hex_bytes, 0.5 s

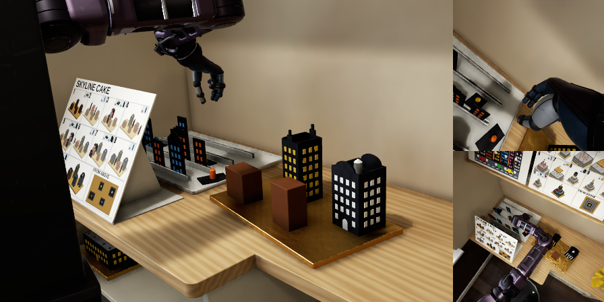R -66 274 1292, 0 100 -1, 80 0 61, 22, tips 12 22 105, 20 57 105, 6 57 105, -8 34 55, -18 33 50. Base. Camera 486, -2 31 95, 100 8 0

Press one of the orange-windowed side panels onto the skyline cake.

7E57FC7F67FF807800BB18008008008008008008008008008008008008008008009FE7F3898
